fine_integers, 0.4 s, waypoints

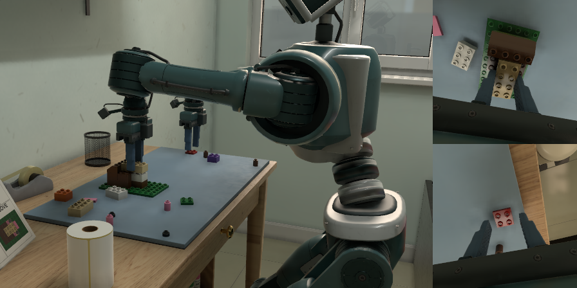R 498 -393 41, 1 0 -100, -7 -100 0, 48. L 492 21 79, 1 0 -100, -1 -100 0, 31. Base. Camera -133 1160 449, 32 -92 -23, -94 -34 4
49794,-39322,4123,-31393,1136,-180,4762,49186,2062,7863,-31392,170,-93,3063,0,0,0

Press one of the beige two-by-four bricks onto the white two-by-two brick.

49873,-39253,4051,-31395,1135,-150,4762,49119,2251,6263,-31398,36,-50,0,-6,2,0
